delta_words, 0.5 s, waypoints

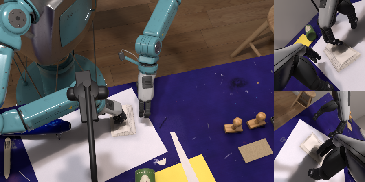R -21 1267 582, -17 98 -6, 98 17 13, 50, tips 15 15 124, 21 79 126, 4 80 125. L 97 1263 646, -5 100 -1, -13 1 99, 78, tips 15 0 124, 21 -93 126, 5 -93 125. Camera 2065, 6 88 48, 100 -7 0

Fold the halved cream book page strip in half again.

R right 39 up 51 near 26 tipnear 2 tipleft 14 open 1t500500500i500500500m500500500 L right 4 up 10 away 67 tipnear 28 ccw 3 tipright 6 open 1t500500500i500499500m500501500
